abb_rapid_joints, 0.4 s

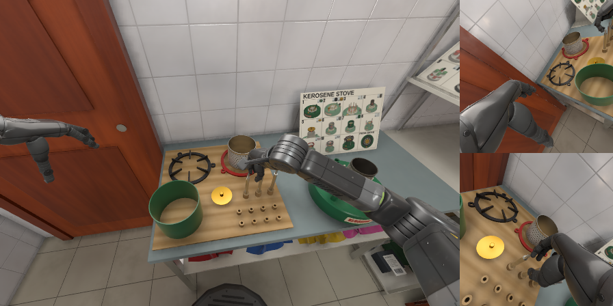R joints 56 30 -63 113 38 -82 49, 455 -45 149, -2 2 -100, 94 35 -1, 22, tips 15 28 124, 24 65 126, 6 65 125, -10 40 67, -21 39 59. L joints -1 67 39 123 83 -96 7, 333 417 313, 1 0 -100, -97 26 -1, 96, tips 15 12 123, 21 -106 124, 4 -106 125, -13 -107 122, -28 -104 102. Torso joints 388. Base. Head 5 45. Camera 72 9 633, 70 6 -71, 9 -100 0
T_ROB_R: MoveAbsJ [55.6,30.1,-63.0,112.8,37.9,-82.3,49.3], vmax, fine, tool0;
T_ROB_R: g_MoveTo 22.2;
T_ROB_R: Set_thumb [15.1,28.0,124.1];
T_ROB_R: Set_index [23.6,64.9,125.8];
T_ROB_R: Set_middle [6.1,65.4,125.4];
T_ROB_R: Set_ring [-9.8,40.0,66.6];
T_ROB_R: Set_little [-21.0,39.5,59.2];
T_ROB_L: MoveAbsJ [-1.2,67.1,38.6,123.2,82.7,-95.9,6.8], vmax, fine, tool0;
T_ROB_L: g_MoveTo 96.0;
T_ROB_L: Set_thumb [15.0,12.0,123.1];
T_ROB_L: Set_index [21.1,-105.7,124.2];
T_ROB_L: Set_middle [4.0,-106.2,125.3];
T_ROB_L: Set_ring [-12.5,-106.9,121.5];
T_ROB_L: Set_little [-28.1,-104.4,102.2];
Set_torso [388.1];
Set_base [0.0,0.0,0.0];
Set_head [5.0,45.1];

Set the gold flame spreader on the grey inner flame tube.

T_ROB_R: MoveAbsJ [56.1,19.1,-68.2,105.2,36.0,-77.9,42.5], vmax, fine, tool0;
T_ROB_R: g_MoveTo 22.4;
T_ROB_R: Set_thumb [15.2,27.9,124.0];
T_ROB_R: Set_index [23.6,65.1,125.8];
T_ROB_R: Set_middle [6.1,65.2,125.5];
T_ROB_R: Set_ring [-9.9,40.5,66.2];
T_ROB_R: Set_little [-20.9,39.5,58.5];
T_ROB_L: MoveAbsJ [-1.2,67.2,38.6,123.3,82.7,-95.8,6.9], vmax, fine, tool0;
T_ROB_L: Set_index [21.1,-105.6,124.2];
